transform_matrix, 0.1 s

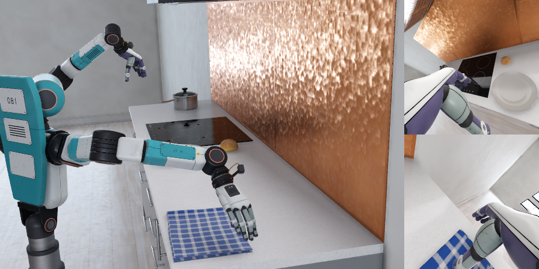R 68 -864 972, -1 -11 -99, -49 -87 10, 93, tips 15 -10 122, 21 103 119, 4 105 123, -13 105 119, -28 102 98. L 561 -54 1315, 0 0 -100, -100 0 0, 93, tips 15 10 122, 21 -103 119, 4 -105 123, -13 -106 119, -28 -102 98. Camera -1073 -1524 1615, 79 55 -26, 56 -83 -5
right matrix: 0.874 -0.486 -0.008 0.068 -0.484 -0.869 -0.106 -0.864 0.044 0.097 -0.994 0.972; gripper: 0.093; thumb: 0.015 -0.010 0.122; index: 0.021 0.103 0.119; middle: 0.004 0.105 0.123; ring: -0.013 0.105 0.119; little: -0.028 0.102 0.098
left matrix: 0.001 -1.000 -0.001 0.561 -1.000 -0.001 0.000 -0.054 0.000 0.001 -1.000 1.315; gripper: 0.093; thumb: 0.015 0.010 0.122; index: 0.021 -0.103 0.119; middle: 0.004 -0.105 0.123; ring: -0.013 -0.106 0.119; little: -0.028 -0.102 0.098

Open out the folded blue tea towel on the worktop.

right matrix: 0.843 -0.537 -0.010 0.068 -0.537 -0.842 -0.050 -0.854 0.019 0.047 -0.999 0.975; thumb: 0.015 -0.011 0.123
left matrix: 0.000 -1.000 0.000 0.561 -1.000 0.000 0.000 -0.055 0.000 0.000 -1.000 1.314
